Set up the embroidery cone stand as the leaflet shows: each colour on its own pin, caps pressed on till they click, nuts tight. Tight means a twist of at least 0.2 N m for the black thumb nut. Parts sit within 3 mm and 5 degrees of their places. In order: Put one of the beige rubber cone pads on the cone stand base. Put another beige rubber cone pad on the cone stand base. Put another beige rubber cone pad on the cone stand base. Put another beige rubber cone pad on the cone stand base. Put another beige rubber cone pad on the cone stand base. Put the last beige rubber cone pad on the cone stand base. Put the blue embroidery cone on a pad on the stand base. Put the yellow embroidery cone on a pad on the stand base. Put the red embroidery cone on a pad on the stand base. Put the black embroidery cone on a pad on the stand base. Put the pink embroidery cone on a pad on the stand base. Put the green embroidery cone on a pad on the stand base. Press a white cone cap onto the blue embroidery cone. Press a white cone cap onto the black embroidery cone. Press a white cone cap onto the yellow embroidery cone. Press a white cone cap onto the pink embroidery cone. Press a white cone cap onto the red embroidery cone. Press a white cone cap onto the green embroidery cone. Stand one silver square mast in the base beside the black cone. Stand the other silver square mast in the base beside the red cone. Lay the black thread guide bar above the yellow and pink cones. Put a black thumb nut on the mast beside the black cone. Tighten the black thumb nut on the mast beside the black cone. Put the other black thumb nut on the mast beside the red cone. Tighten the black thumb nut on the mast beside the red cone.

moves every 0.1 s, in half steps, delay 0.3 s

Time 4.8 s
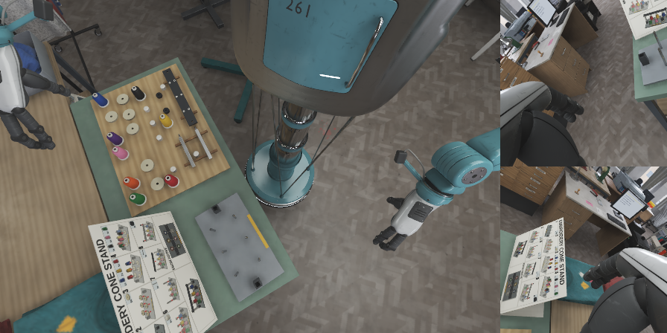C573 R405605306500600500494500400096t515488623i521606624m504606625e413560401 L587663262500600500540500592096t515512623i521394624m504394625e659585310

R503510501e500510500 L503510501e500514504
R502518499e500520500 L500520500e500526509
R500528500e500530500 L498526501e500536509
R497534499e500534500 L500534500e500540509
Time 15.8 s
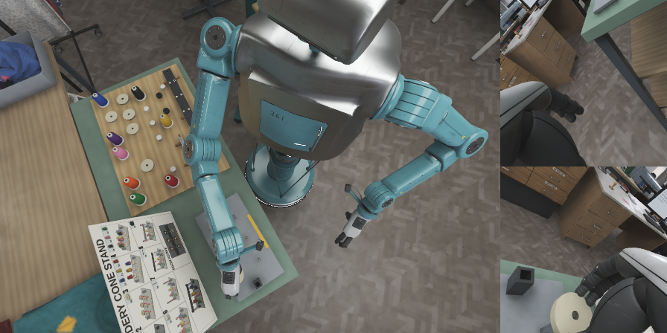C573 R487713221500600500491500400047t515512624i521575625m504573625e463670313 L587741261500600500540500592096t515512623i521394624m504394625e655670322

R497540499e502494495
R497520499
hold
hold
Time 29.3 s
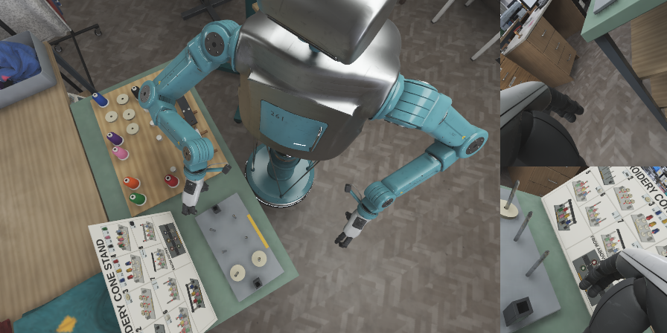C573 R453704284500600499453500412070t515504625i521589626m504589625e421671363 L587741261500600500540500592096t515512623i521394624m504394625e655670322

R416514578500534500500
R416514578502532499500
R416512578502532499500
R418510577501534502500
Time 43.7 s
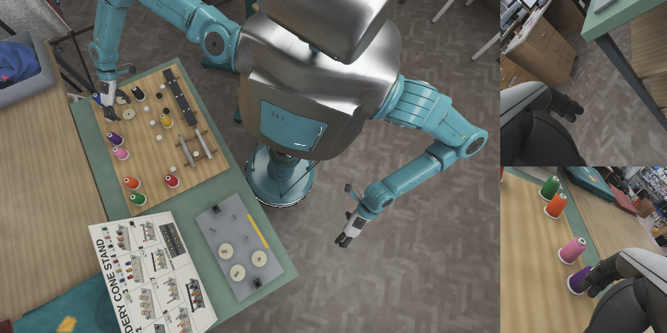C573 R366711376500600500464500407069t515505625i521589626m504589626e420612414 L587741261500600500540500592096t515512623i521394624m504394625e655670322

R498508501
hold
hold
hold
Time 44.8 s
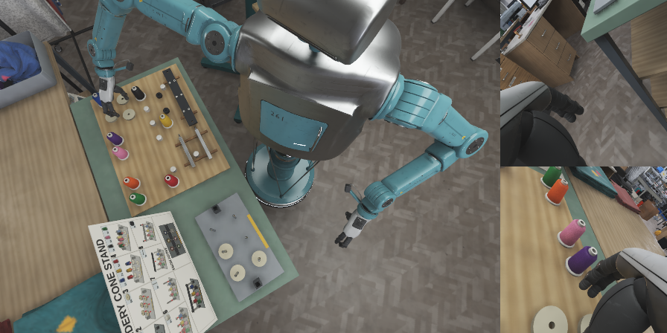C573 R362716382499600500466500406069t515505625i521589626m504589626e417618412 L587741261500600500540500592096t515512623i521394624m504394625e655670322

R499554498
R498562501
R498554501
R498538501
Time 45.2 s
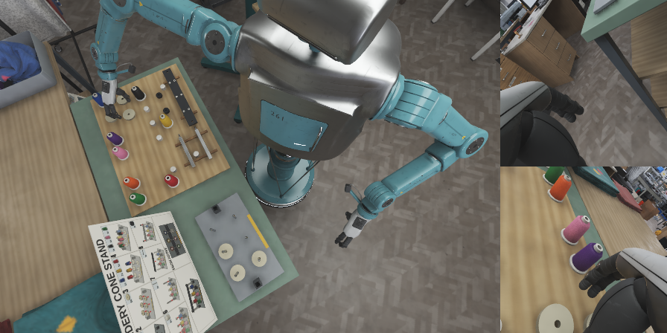C573 R362721381500600500466500406069t515505625i521589626m504589626e417621411 L587741261500600500540500592096t515512623i521394624m504394625e655670322

R498518501
hold
R500500500
hold
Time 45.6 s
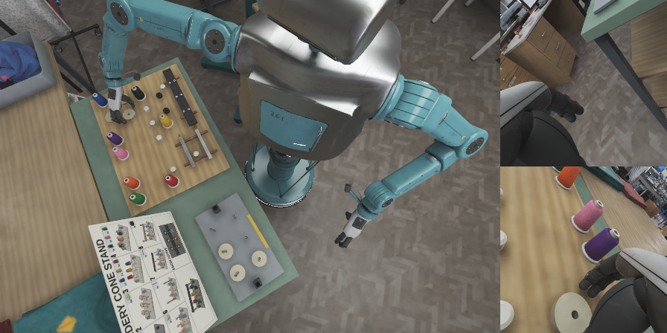C573 R362731382500600500466500406069t515505625i521589626m504589626e414629406 L587741261500600500540500592096t515512623i521394624m504394625e655670322

Rt500502500i500498500m500497500
R500504500t500508500i500493500m500492500
R502508499t500511500i500489500m500488500
Rt500511500i500489500m500488500
Rt500511500i500490500m500488500
Rt501510500i500495500m500494500
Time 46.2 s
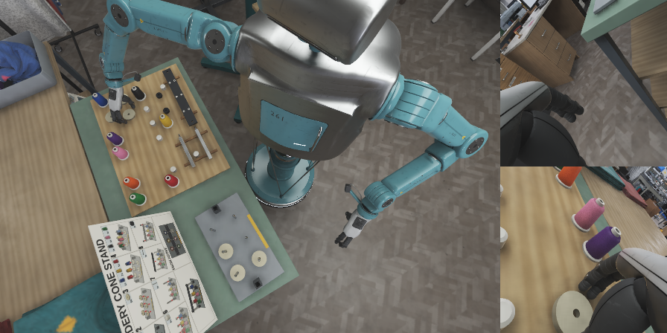C573 R362731381499600500466499406061t515508625i521584626m504585625e413630406 L587741261500600500540500592096t515512623i521394624m504394625e655670322

R500504500t501500500i500499500m500500499
R501486502t501504499i500497499m500498499
R505464498499500498500t501509499i500493499m500497499
R519440483t500512498i500492498m500496499
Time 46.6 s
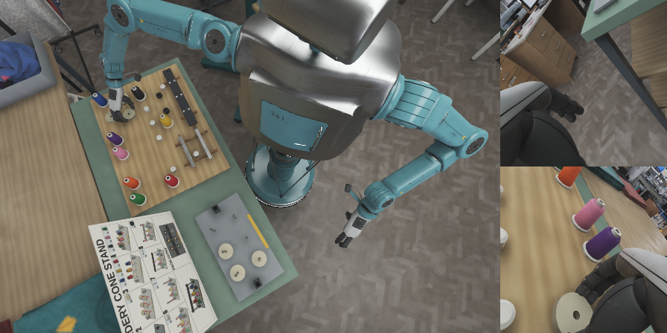C573 R362731381499600500466500406049t515512625i521577626m504577626e413630406 L587741261500600500540500592096t515512623i521394624m504394625e655670322

R535430465t500511499i500493499
R555446445t500513499i500491499m500494499
R572470429
R580486419
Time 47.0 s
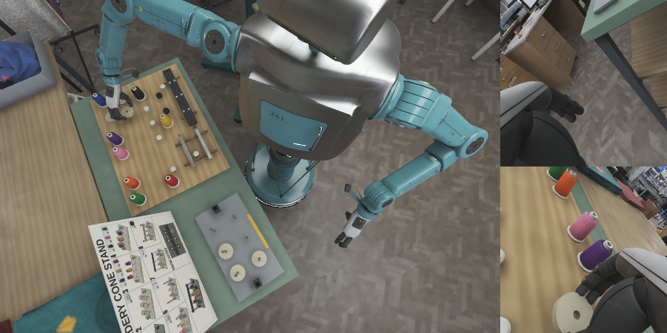C573 R365722379500600500466500406048t515513624i521576625m504576625e415623410 L587741261500600500540500592096t515512623i521394624m504394625e655670322

R582488418
R583488420
R582486423
R581488421
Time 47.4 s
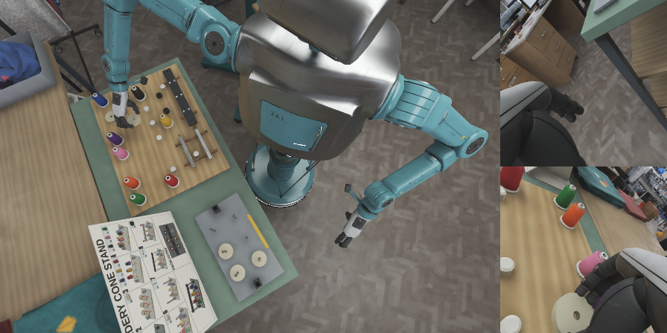C573 R380716364500600500466500406047t515513625i521575626m504575625e420612414 L587741261500600500540500592096t515512623i521394624m504394625e655670322

R579488422
R580488423
R581488425e481512471
R583488425e477524468
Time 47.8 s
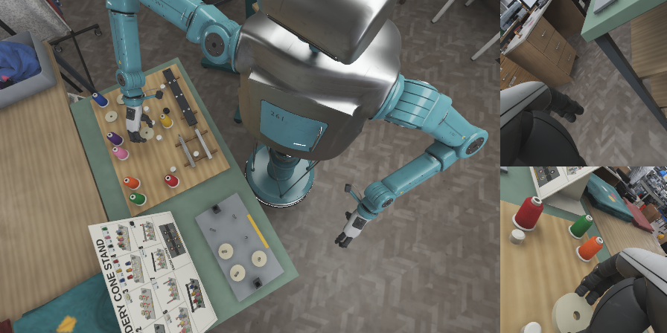C573 R397713347500600500466500406047t515513625i521575626m504575625e420610413 L587741261500600500540500592096t515512623i521394624m504394625e655670322

R584490422
R584490422
R580488423
R578486420
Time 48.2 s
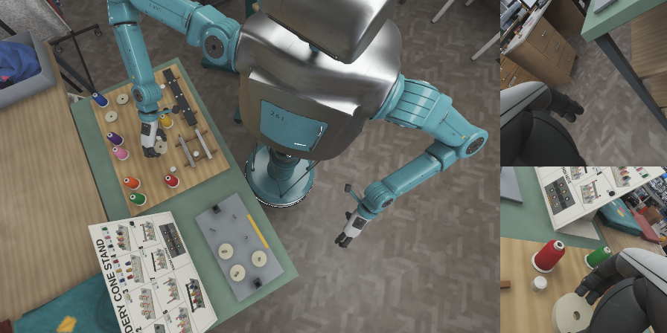C573 R414711331500600500466500406047t515513625i521575626m504575625e416613408 L587741261500600500540500592096t515512623i521394624m504394625e655670322

R579486417
R580486419
R579486422
R579488422
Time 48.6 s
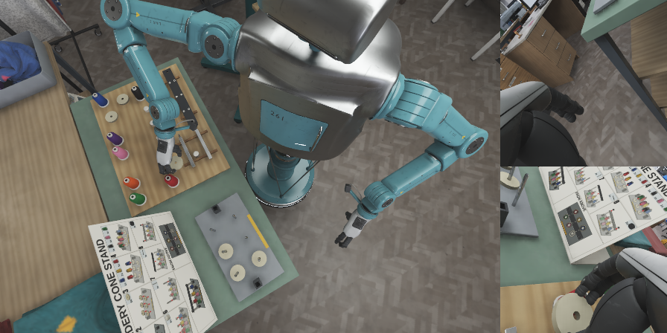C573 R431708314500600500466500406047t515513625i521575626m504575625e411628400 L587741262500600500540500592096t515512623i521394624m504394625e655670322

R579492422
R579490422e533580381
R579488422
R579486422500500500500
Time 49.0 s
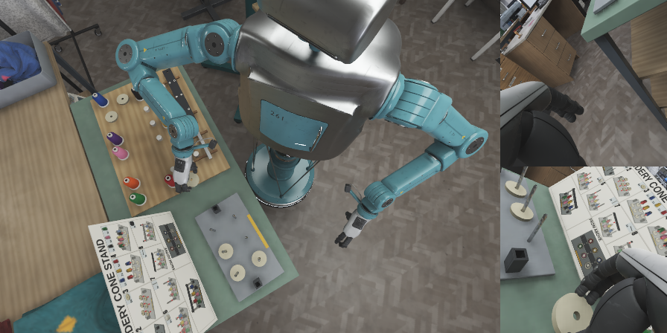C573 R448706297500600500466500406047t515513625i522575626m504575625e411652382 L587741262500600500540500592096t515512623i521394624m504394625e655670322

R582486423
R580486423
R580488423e564514398
R579488422
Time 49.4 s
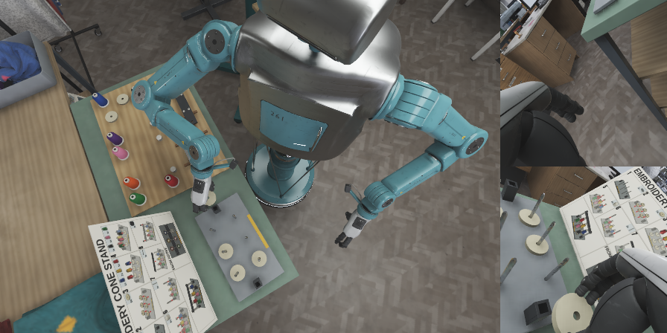C573 R465703281500600500466500406047t515513625i522575626m504575625e419667357 L587741261500600500540500592096t515512623i521394624m504394625e655670322

R578488420
R578488420
R573492427
R552512449
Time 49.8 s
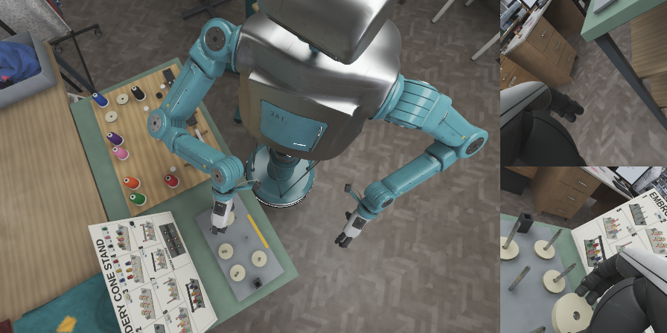C573 R481701264500600500466500406047t515513625i522575626m504575625e433671335 L587741261500600500540500592096t515512623i521394624m504394625e655670322

R528532475
R508528494
R500512500
hold
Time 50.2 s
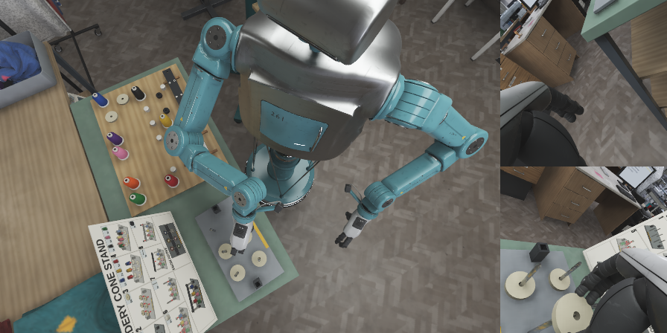C573 R495701251500600501466501406047t515513625i522575626m504575625e448670321 L587741261500600500540500592096t515512623i521394624m504394625e655670322

hold
R502512499e498498501
R503524501
R503530501
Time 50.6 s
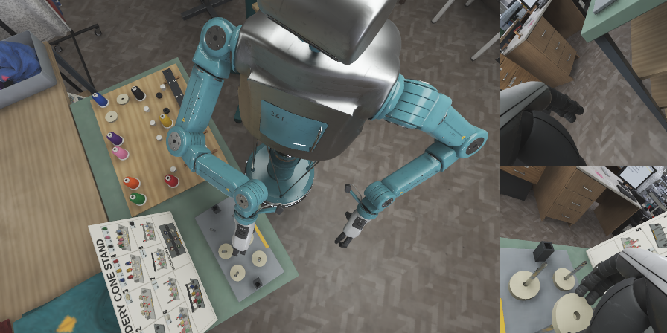C573 R495704250500600500466500406047t515513625i522575626m504575625e449672321 L587741261500600500540500592096t515512623i521394624m504394625e655670322

R501536502
R500552500
R498568501
R500576500t502513498i499492498m501496499
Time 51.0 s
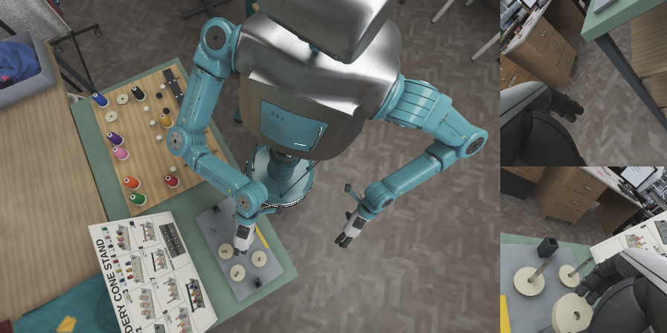C573 R496709250500600500466500406047t515513625i522575626m504575625e449672322 L587741261500600500540500592096t515512623i521394624m504394625e655670322

R500576500
R501562502e508514509
R501540502
R500520500
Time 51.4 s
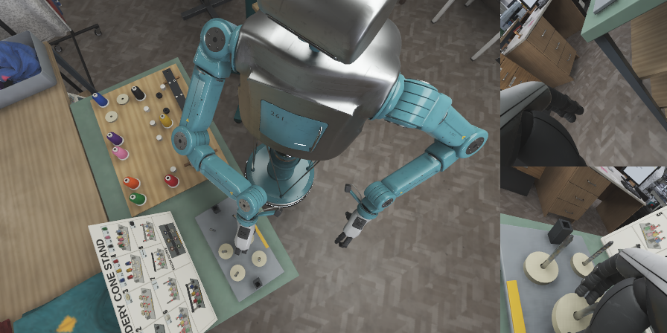C573 R496723251500600500466500406047t515513624i521575625m504575625e451677325 L587741261500600500540500592096t515512623i521394624m504394625e655670322

hold
hold
R500500500502502499500t500510500i499494500m500497500
R500500500502506499500t500503500i500498500m500499500
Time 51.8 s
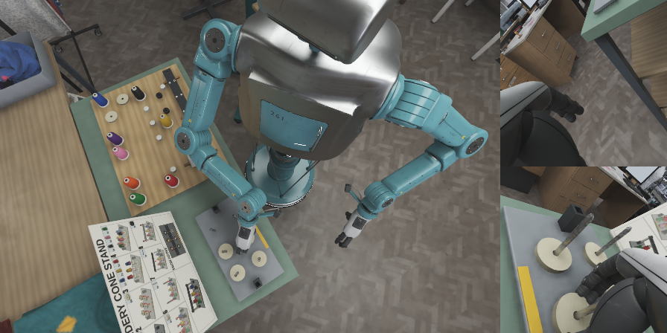C573 R495730251500600500466500406047t515513624i521575625m504575625e452679327 L587741261500600500540500592096t515512623i521394624m504394625e655670322

R500500500500506500500t500499500i500501500m500501500
R500498500500506500500t500499500
R500482500t500498500i500502500m500502500
R500462500t500498500i500502500m500502500
R500446500t500495500i500507500m500507500
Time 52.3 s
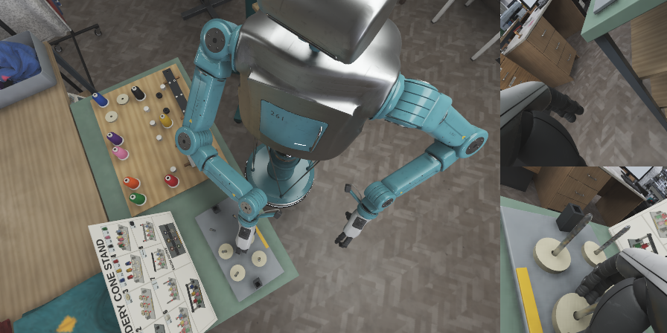C573 R495730251500600500463500407049t515512624i521576625m504576625e453680327 L587741261500600500540500592096t515512623i521394624m504394625e655670322

R500438500t500492500i500511500m500511500
R499432498t500495500i500510500
R494428501e486474482
R475422513m500502500e468470492
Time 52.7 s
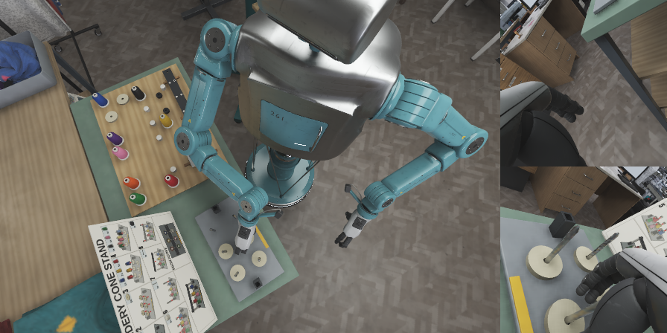C573 R496724251501600500462500408055t515509624i521579625m504579625e452678326 L587741261500600500540500592096t515512623i521394624m504394625e655670322

R453420527e450470506
R431440541
R415468550500498500500
R409486555501496502500
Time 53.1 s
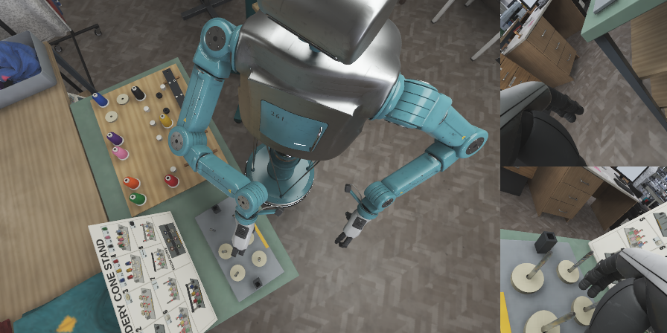C573 R493708252501600500462500408069t515504624i521588625m504588625e449673323 L587741261500600500540500592096t515512623i521394624m504394625e655670322

R407492556503496501500t500501500
R407496556502496499500
R406496559e429470592
R406494559
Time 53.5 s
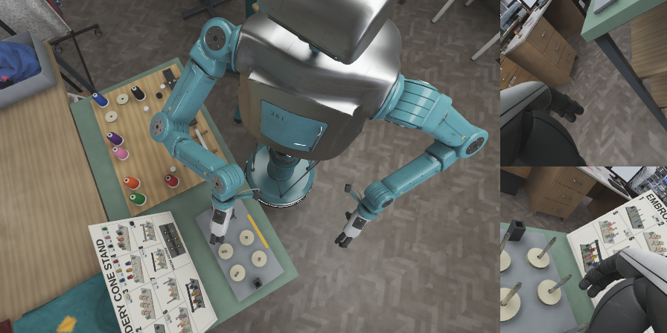C573 R477699262500600500463500407070t515504624i521589625m504589625e434670334 L587741261500600500540500592096t515512623i521394624m504394625e655670322

R406492559
R406492559
R406492559
R406492559
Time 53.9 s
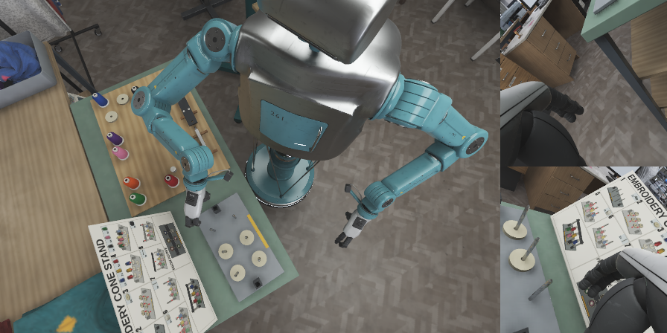C573 R457698274501600500465500406069t515505624i521589625m504589625e419665353 L587741261500600500540500592096t515512623i521394624m504394625e655670322

R403492558
R404494560
R405496561
R407494562
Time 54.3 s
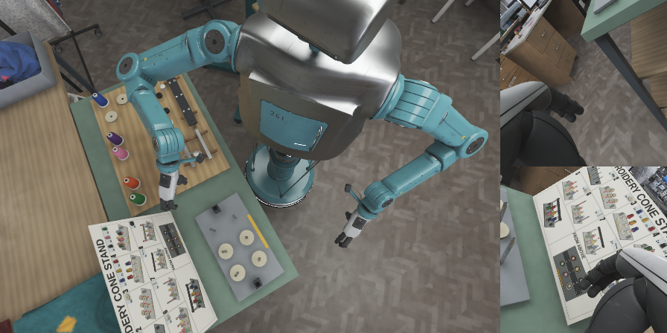C573 R437696287501600500465500406069t515505624i521589625m504589625e411653374 L587741261500600500540500592096t515512623i521394624m504394625e655670322

R407494562
R410496563
R411502565
R412504569500504500500e519440540
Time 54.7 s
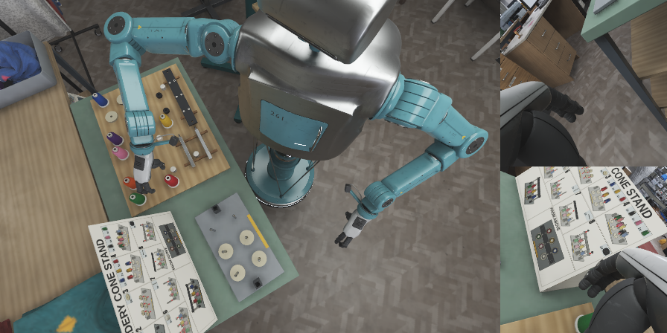C573 R417695300501600500465500406069t515505624i521589625m504589625e409636393 L587741261500600500540500592096t515512623i521394624m504394625e655670322

R414504573500510500500
R417504574500520500500
R422506576500528500500
R424508577501530502500
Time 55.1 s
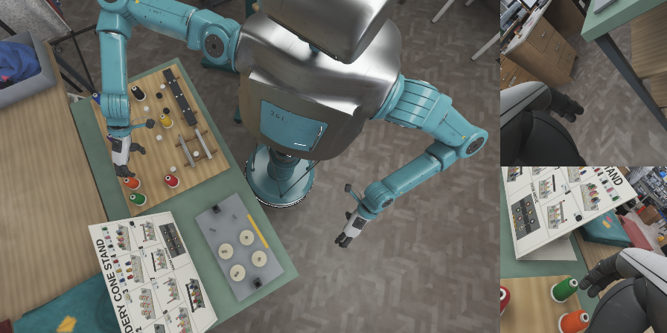C573 R398695314501600500464501407069t515505624i521589625m504589625e413620403 L587741261500600500540500592096t515512623i521394624m504394625e655670322

R426510580501532502500
R429512583502532499500
R430512585502530499500
R431510587500530500500
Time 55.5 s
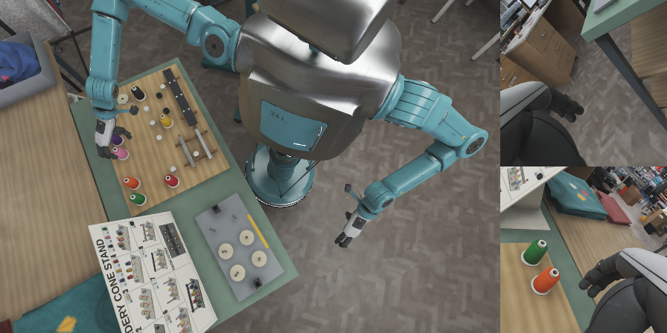C573 R381696330500600500448500414069t515505624i521589625m504589625e417611408 L587741261500600500540500592096t515512623i521394624m504394625e655670322

R432510589501530502500
R432512589501530502500
R430512590500532500500
R431514587500532500500
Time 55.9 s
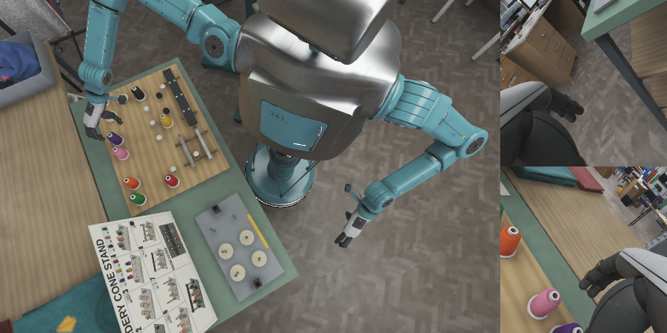C573 R367699348501600500430501428069t515505624i521589625m504589625e419607410 L587741261500600500540500592096t515512623i521394624m504394625e655670322

R435520585503532501500
R444544572503532501500
R457566556501534502500
R475566533501528502500
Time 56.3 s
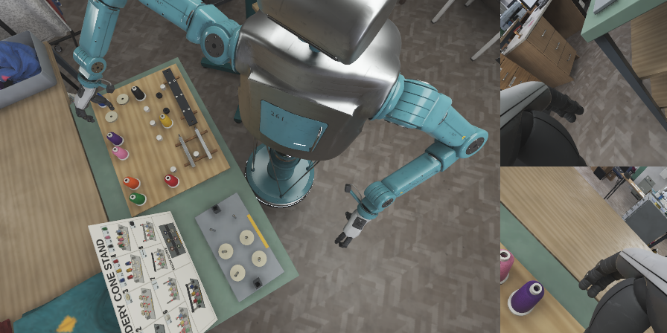C573 R352701367501600500416500446069t515505624i521589625m504589625e419609412 L587741261500600500540500592096t515512623i521394624m504394625e655670322

R491550515500518500500
R498528505500508500500
hold
hold
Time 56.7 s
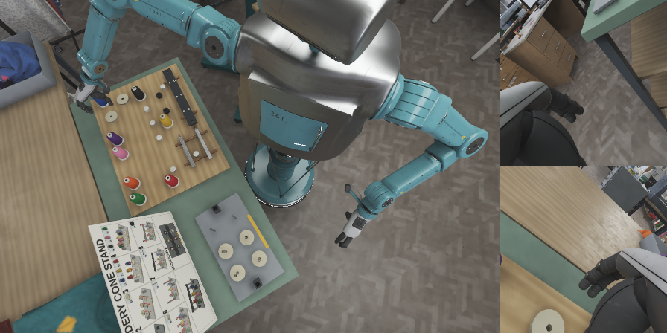C573 R344713378500600500406500467069t515505624i521589625m504589625e415616407 L587741261500600500540500592096t515512623i521394624m504394625e655670322

hold
R499518498
R497538497
R497558497
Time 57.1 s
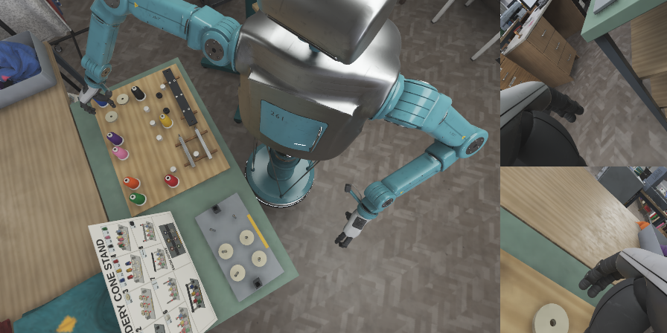C573 R343716379501600500405501470069t515505624i521589625m504589625e414618405 L587741261500600500540500592096t515512623i521394624m504394625e655670322

R496564500501500502500
R498556501
R497538499
R498518501
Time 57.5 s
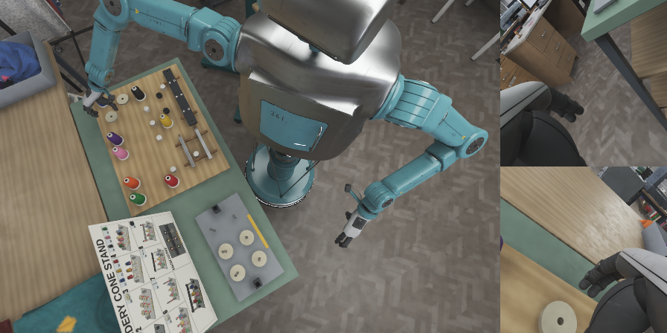C573 R343723379501600500405501470069t515505624i521589625m504589625e413623404 L587741261500600500540500592096t515512623i521394624m504394625e655670322

hold
R500504500
Rm500502500
hold
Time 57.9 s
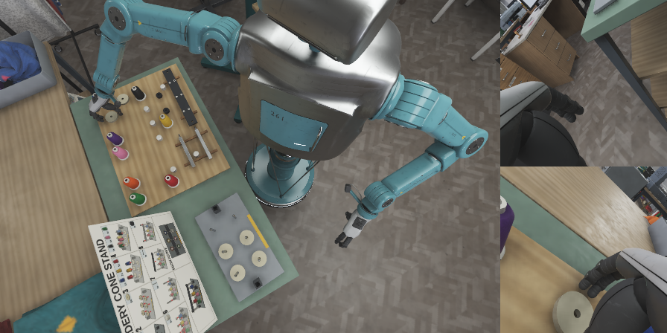C573 R342731379500600500405500470069t515505624i521589625m504588625e412631402 L587741261500600500540500592096t515512623i521394624m504394625e655670322

Rt500503500i500497500m499498501
R503504501t500509500i500491500m500492501
R503506501t500512500i500488500m500488500
Rt500512500i500488500m500488500
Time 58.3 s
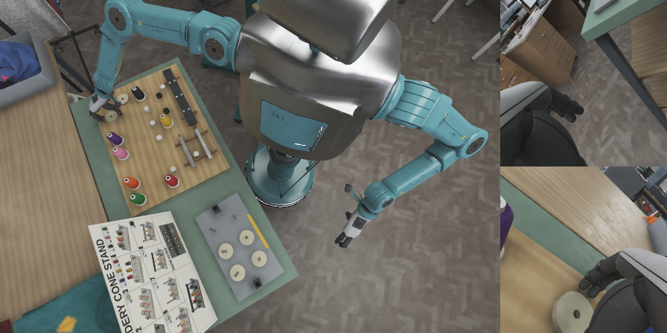C573 R342731379500600500405500470068t515505624i521589625m504587625e412631402 L587741261500600500540500592096t515512623i521394624m504394625e655670322

Rt500509500i500495500m500488500
Rt500501500i500499500m500501500
R506504499t500505499i500496499
R506488499500500500500t501509499i499493499m500501499
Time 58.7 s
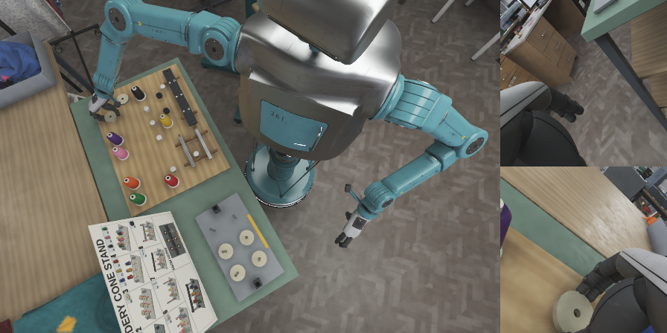C573 R342731379499600500405499470051t515514624i521579625m504581625e412631402 L587741261500600500540500592096t515512623i521394624m504394625e655670322

R505464498t501510499i499490499m500499500
R511428491500498500500t501511499i499490499m500495499
R525410476500494500500i500490499
R544418457500492500500t501511499i500489499
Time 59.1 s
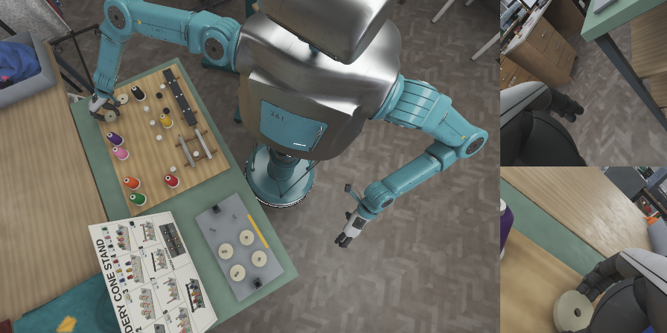C573 R342729379499600500405500470049t515516624i521579625m504581625e412630402 L587741261500600500540500592096t515512623i521394624m504394625e655670322

R563440440499492498500i500490499
R575466428499492498500
R581484421499492498500
R581492416500492500500
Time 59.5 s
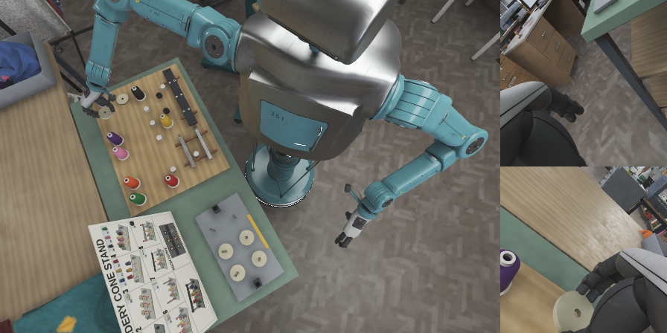C573 R349713372499600500406499466048t515515624i521577626m504579625e415617408 L587741261500600500540500592096t515512623i521394624m504394625e655670322

R579494417500492500500
R578494420499494498500
R579494422501494497500
R580492423501492497500
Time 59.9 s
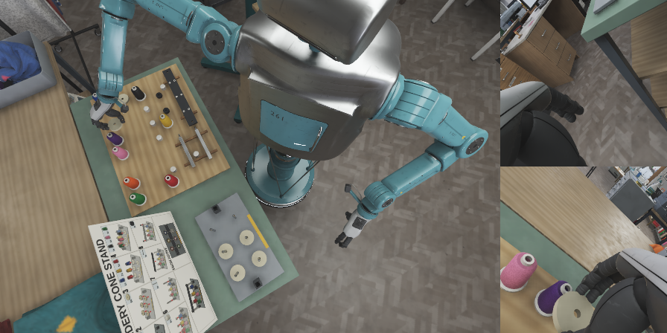C573 R365709355499600500408499461048t515515624i521577626m504578625e418614412 L587741261500600500540500592096t515512623i521394624m504394625e655670322

R580490423500492500500
R579490422500494500500
R581492421499494498500
R584494422499492498500
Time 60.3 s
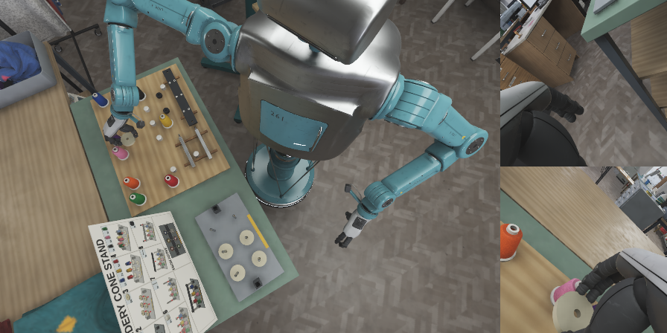C573 R382707339500600500410500456048t515515624i521577626m504578625e416618410 L587741261500600500540500592096t515512623i521394624m504394625e655670322

R584494422500492500500
R585492419500494500500
R583492416500494500500
R582492418500492500500
